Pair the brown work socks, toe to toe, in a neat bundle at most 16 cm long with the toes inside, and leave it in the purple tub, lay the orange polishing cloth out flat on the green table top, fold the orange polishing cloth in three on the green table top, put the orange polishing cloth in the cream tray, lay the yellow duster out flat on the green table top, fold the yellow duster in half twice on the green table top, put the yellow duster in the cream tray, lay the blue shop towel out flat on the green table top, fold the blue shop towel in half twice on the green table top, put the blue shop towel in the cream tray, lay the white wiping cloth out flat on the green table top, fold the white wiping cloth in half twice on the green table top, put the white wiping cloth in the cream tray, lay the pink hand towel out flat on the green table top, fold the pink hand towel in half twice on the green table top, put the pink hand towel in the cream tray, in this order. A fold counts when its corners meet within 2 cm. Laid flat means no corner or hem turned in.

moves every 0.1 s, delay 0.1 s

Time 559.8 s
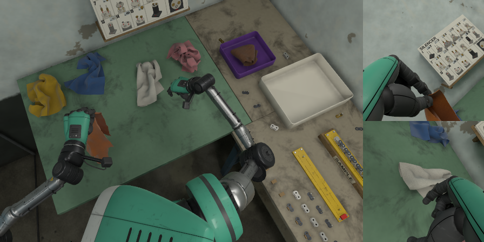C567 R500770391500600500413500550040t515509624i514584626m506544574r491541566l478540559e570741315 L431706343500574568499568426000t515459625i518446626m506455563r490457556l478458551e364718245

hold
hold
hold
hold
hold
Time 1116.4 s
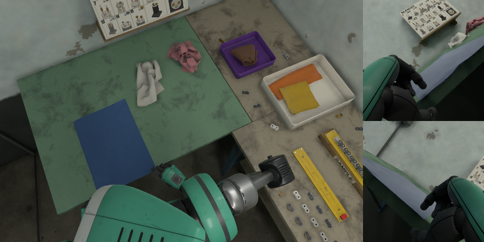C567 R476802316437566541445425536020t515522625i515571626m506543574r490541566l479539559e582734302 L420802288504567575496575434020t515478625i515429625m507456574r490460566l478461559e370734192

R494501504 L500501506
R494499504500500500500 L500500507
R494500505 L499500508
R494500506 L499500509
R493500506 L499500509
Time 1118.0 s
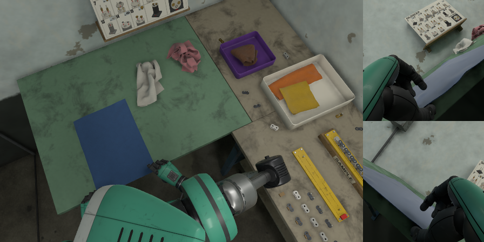C567 R472799320436564542446423535012t516528624i516567625m506543573r490540566l479539559e581735303 L419799293505564577497577436016t515474625i515430625m507457574r490460566l479461559e369735193

R501500500t500506499i500495499m500500499r500500498l500500499 L500500499t500496500r499500500
R501501500t500504500i500496500m500500501r500501500l500500499 L500501499i500502501r500500501
Ri500496500m500500501 L500502499t500496500i500503500
R500501499t499502501i500497501m500500501r500500501l500500501 Lt500496500i500505500
Rt499504500i500495500 Lt500496500i500505500
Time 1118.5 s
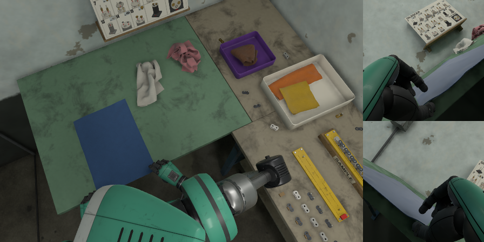C567 R472800320436564542446423535006t516532624i515563625m506544575r490541566l479539559e581735303 L419800293505564577497577436008t515469624i515436625m507456574r490460566l479461559e369735193

Rt500505500i501495500 Lt500496500i501505500
Rt500505500i501494500 Lt500496500i501505500
Rt500500499i501495500 Lt500496500i501505500
Rt500499500i500494500 Lt499496500i500505500
Rt500499500i501494499 Lt499496500i500505500
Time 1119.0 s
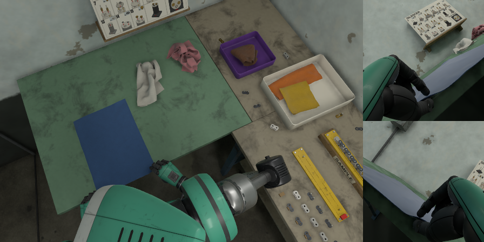C567 R472800319436564542446423535000t515536624i517555626m506543574r490540566l478539560e581735303 L419800293505564577497577436000t515463624i516444626m507456574r490460566l479461559e369735193

Ri501494499 L500499500t500501500i501505500
Ri501495499 Li501506499
Rt500503499i500499500 Lt500498499
R500499502t500508498i500495498m500500499r500500499l501500499 L500500501t500491498i500505498r500500499
R499498503t501514496i502490496m500500497r500500497l501500497 L499498503t500487497i501509497m500500497r500500497l500500498
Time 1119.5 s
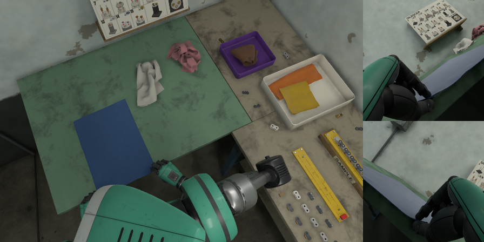C567 R472800320436564542446423535000t515535625i517550625m506543574r490540566l478539560e581735303 L419799293505564577497577436000t515464625i517448626m507456574r490460566l479461559e369735193

R499498504t501512497i502491497 L498498503t501487496
Rt500511497i501493497m500500497r500500497l500500497 Lt500489497i501508497m500500497r500500497l500500497
Rm500500497r500500497 Li501508497m500500497r500500497
Rt500512497i501492497m500500497l500501498 L499499503t500487496m500500497r500500497l500499498
Rm500500497r500501498 Lt500486496i501508497m500500497r500499498l500499498
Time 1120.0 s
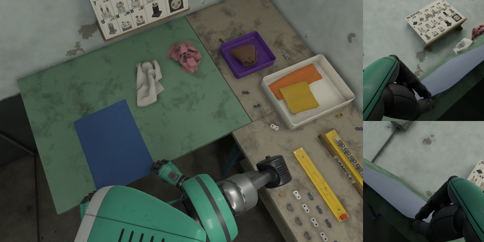C567 R472799320436564542446424535000t516534625i517548624m506544570r490540561l479539556e581734303 L419799293505564577497577436000t516464625i517450625m507456569r490460562l479461556e369735193

Rl500501499
Lr500499499
hold
Rt499513496
hold
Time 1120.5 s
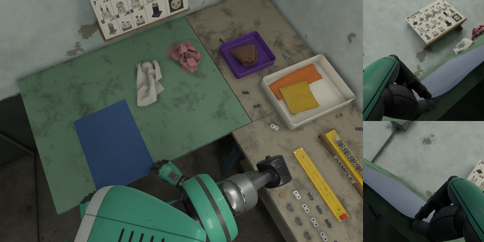C567 R472799320436565542446424535000t516535625i518548625m506544567r490541560l479540554e581734303 L419799293505564577497577436000t515465626i517451625m507456567r490459560l478460554e369735193

hold
hold
hold
hold
Li501507498
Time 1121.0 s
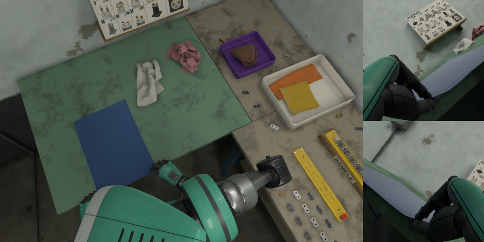C567 R472799320436565542446424536000t516535625i518548625m506544567r490541560l479540554e581734303 L419799293505564577497577436000t515465626i517452624m507456567r490459560l478460554e369735194

hold
hold
hold
hold
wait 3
R501499498 L501499498500500501500
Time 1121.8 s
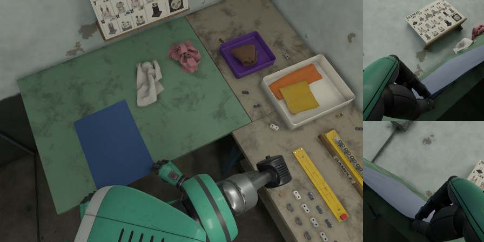C567 R472799320436565542446424536000t516535625i518548625m506544567r490541560l479540554e581734303 L419799293505564576497577436000t516464626i517450625m507456567r490459560l478460554e369735193

R503498494 L503498494
R505498489 L505499490499500500500t500486496
R506499487500500499500t500513497i501492497m500501499r499501499l500501499 L507499488t501485496i502510496m500500499r500499499l500500499
R507499486t500512497i501493497m500501498r499501498 L507499486499500500500t500489497i501507497
R506499486499500499500t500510498i500494498m500500499 L507498485
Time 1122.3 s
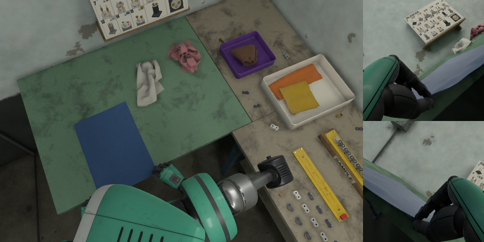C567 R475799315437565542446424536000t516536625i518549625m506544566r490542559l478541554e583733302 L421798288504565576497576435000t515462625i517448626m507456566r490458559l478460553e369733192

R507499484t500510497 L508498484499500500500i501508497
R509499482499500499500m500500501r500500501l501499500 L509499482498500500500
R510499480499500499500 L510499480m500500501l501500501
R510499480499500499500 L510499480499500500500r500501500
R508499483499500499500 L508499483499500500500
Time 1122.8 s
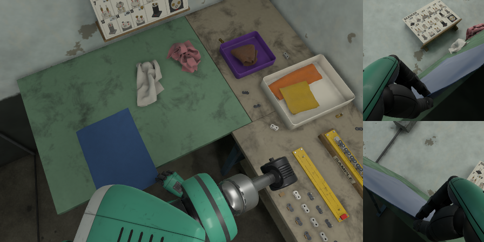C567 R479798306438567541444425537000t515537625i517550625m506544567r490542559l479540553e585731300 L426798279504567574497574433000t515461625i516448626m507456567r490458559l479460554e369731189

R505499488499499498500 L506499489498500500500
R500497497499500498500 L502497498
R497496506 L498496506498499500500
R493494513499501499500 L494494513
R491492517499501499500 L491492517498499500500
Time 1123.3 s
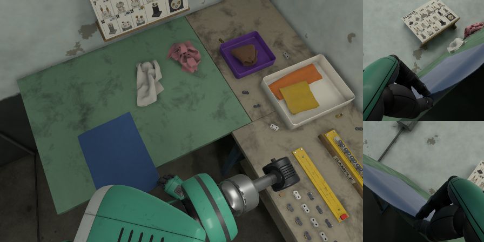C567 R479797305440569540443428538000t515537625i517550625m506544567r490542559l479540553e586730300 L426797279503569572497572431000t514461625i516448626m507456567r490459559l479460554e369729189

R489491521498502497500 L490491521496498500500
R489492523496503495500 L489491523494497500500
R487490525495504494500 L489490525492497500500t502490497i502510497
R487489526495504493500t502510497i502491497 L488490526492497500500t502491497i502509497
R487488526495503493500t502511497i502490496m500500499r500500499 L488489526492496500500t502490497i502510497m500500499l500500499
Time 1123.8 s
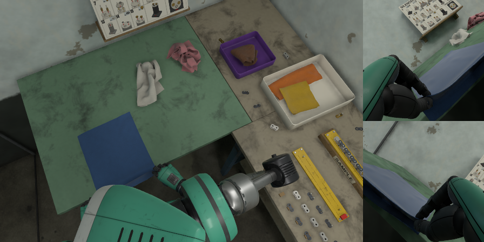C567 R474793317448576538439435546000t514537625i517549625m506544567r490542559l479540553e585728303 L421792290501576565500565424000t514462625i517449626m507456567r490459559l479460554e367728191

R487488525495503493500t502513497i502489496m500500498r500501498l500501499 L488488526492496500500t501488496i501510496r500499499
R488486523494504492500t502514496i501488495m500500497l500501498 L489486524490496500500t502486496i501511496m500500498r500499498l500499498
R488485521493505491500i501487495r500501498 L490485521488495500500t502487496i501510496m500499498
R489483519492505491500t503514495r500501498 L491483519487495499500t502486496i502511496m500499498r499499498
R490482518492505491500i502487495m500501499 L492483519488495499500t502485495i502512495l500499499
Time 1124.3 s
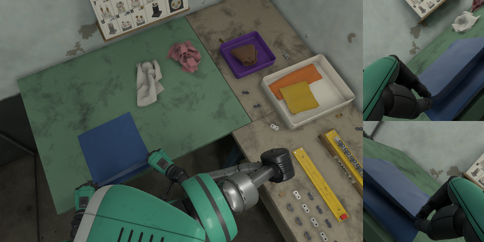C567 R468786328462586532434450556000t513538625i517548625m506544564r490543557l478541552e582728308 L415786301497587550507550414000t514462625i517450625m507455564r490458557l478459552e364728196

R490481518491505491500t503515495 L492482519488495499500t502483495i502513495m500500499
R490482518491505491500t503514496 L492482519487495499500t502484495i502512495m500500499
R490482519491505491500t503515495i502488495e483503520 L492481520487495499500t502483495i502513495
R490482519491505490500t504513496i502490496l500501499 L491481521487495499500t502484495i502512495m500500499
R489481521489506489500t503512496i501491496 L490481522485495497500t502488497i502509497e497507534
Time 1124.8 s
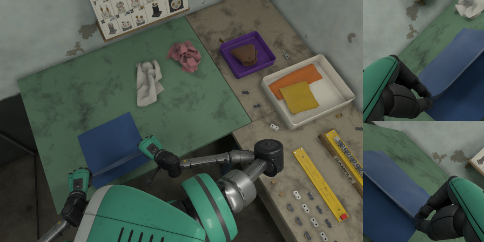C567 R463778337478595521433470568000t513538625i519547624m506545563r490543556l478542551e575729317 L411777310495595530516530406000t514462626i517450625m507455563r490457556l478458551e362731207

R488480523487506488500t502511497i499492497 L489479524483494496500i501508497m500500501r500500501l501501501
R488481524486506488500t503513496i501491496l500500501 L489480525482494496500t502488497m500501503r500501502
R488481525486505488500i501491496 L489481525482494496500t502487496i501510496
R487484525486506488500t504515495i501489495 L488484526482495496500t502488497i501509497m500500501
R487488525486506488500t504515495i501488495l501500500 L488489526482495496500t502487496i502510497
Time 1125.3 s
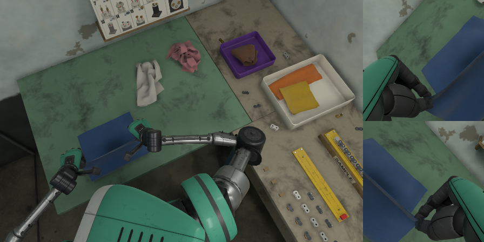C567 R458768348500600500438500578000t511539625i517548625m506545563r490543556l478542551e558731329 L405768322500600500526500403000t513462626i517450625m507456565r490458558l479459552e363734228

R487495523487505490500t504512496i502489495 L489496525484495496500t502488497i501508497l500500501
R488500523488503492500t504509498i501492497 L489501523486496496500t502489497m500500501
R488506522489503493500t504508498i501494498m500499501r500499501l500499501e470497511 L489505522487497496500
R489509522489503492500m500499502r500499502 L489508522488497496500
R489514522490504492500t504509497i501492497m500499502 L489514523488496496500r500500501
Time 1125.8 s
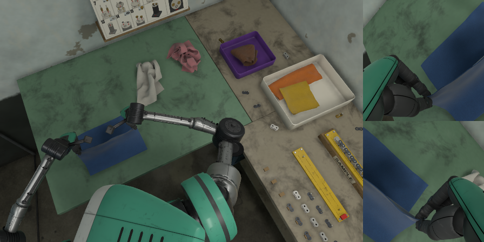C567 R452769359515596478445527579000t511539625i517549625m506544564r490542557l478541552e541730335 L400769333509596475531473409000t513461626i517448626m507456566r490458558l478459553e368734247

R489516520490503493500t505510497i502491496 L490517521489497497500t503489497i502511497
R493512513494502496500t504509498i501492497 L494512513493498498500t503488496i502512496r500500499
Rt504510497i501491496 Lt503486496i502513495m500500498l500500499
Rt504509498i501492497r500500499l501500500 Lt503485495i502513495r500499498l500500498
Rt504507498i501493497r500499500l501500501 Lt503489497i502509497
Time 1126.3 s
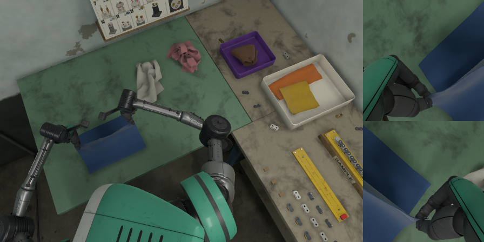C567 R449773364520593468450538578000t511540625i517549625m506544565r490542558l478541552e533731337 L397773338513593465533462413000t513460625i517449625m507455565r490458558l478459552e372734254

Rm500500501r500500501 Lt503490497i502508497l501500500
Rr500500501 Lm500500501r500501501l501500501
Rm500500501r500500501l500499501 Li501509497m500500502l501500502
R500500501i501493498m500500501 L499500501r500501501
Lr500500501
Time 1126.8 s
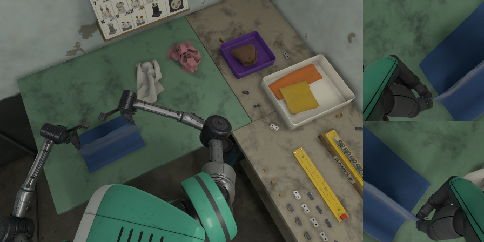C567 R449774364520593469449537578000t511539625i517548625m506544566r490542559l478540554e533731336 L397773338513593465533463413000t513461626i518450625m507456566r490458558l479459553e372735254

L500500500i500508497
hold
hold
Lt503489497m500500501
hold
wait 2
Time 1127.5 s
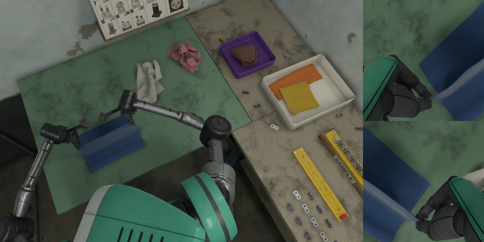C567 R449773364520593469449537578000t511539625i517548625m506544567r490542559l478540554e533731336 L397774338513593465533463413000t511462625i517451625m507456567r490458559l479459554e372735254

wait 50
R496507508499500499500 L497507506498501500500
R493514516498499498500 L494514513497501499500
R491518521497499498500 L493518518496501499500
R492517520497499498500t504509497i501492497 L492517518497501499500t504488497i501508497
R492516518497499498500t505510497i502491497m500500499r500500499l500501499 L493516516497501499500t504487496i501509496m500500499r500500499
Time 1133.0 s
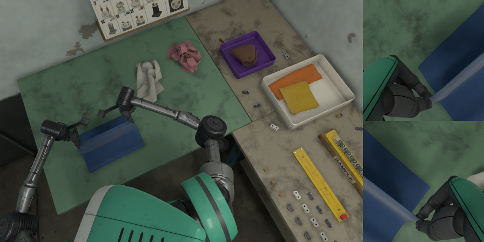C567 R446779370523591466450541576000t511539625i517548625m506544567r490542559l478540554e526731337 L395779343514591461532459415000t511462625i517451625m507456567r490458559l479459554e376735260

R493515516497499498500t505512497i502490496m500500498r500501498 L494515513497501499500t505485496i502510496m500500498r500499498l500500499
R493514515498499498500t505513496i502490495m500501497l500501498 L495513512497501499500t504484495i502511495m500500497l500500498
R494513514498499498500t504514496i501488495r500501498 L495513512497502499500t504483495i502512495r500499498
R494511513498499499500 L495512512i502513495m500500498l500499499
R495510512m500500499 L495511510499500500500t505483495l500499499
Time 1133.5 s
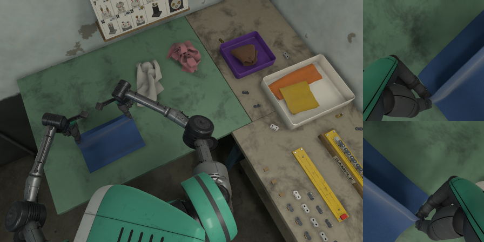C567 R443786378527588461450547573000t512539625i518548625m506545564r490543557l478541552e515730336 L392786350515588455528453417000t511461625i517451625m507455564r490457557l478459552e381733267

R495510510t505514495 L495509509r500500499
R496509509500500499500t505513496i502490496l500500499 L496509508499500500500t505487496i502510496
R496508508t505514495i502489495 L496508507t505486496i502511496
R497508508499500499500t504510497i501492497 L497508507499500500500t504486496i501510496
R497508507t503508498i499495498m500500501r500500501l501500501 L497507507t504489497i501506498m500500501r500500501l501501501
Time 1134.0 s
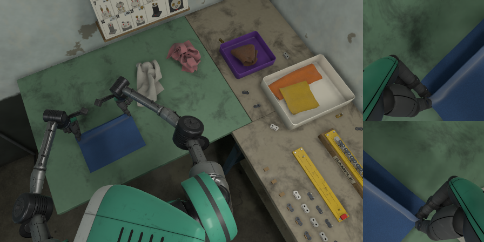C567 R441791382528587460450549572000t512538625i520546624m506545563r490543556l478541551e507728335 L390791354516587454528451418000t512461626i518451625m507455563r490457556l478458551e386732272

R497508507m500499502r500499502l501500502 L498508506499500500500m500500502r500501502l501501502
R498507506m500499503l501499502 L497508505m500500503
R498507505 L497507505i500507497r500501502
R498506504r500500501l500500501 L497506504l500500501
R498506505500500500500m500500501l500500501 L498506504
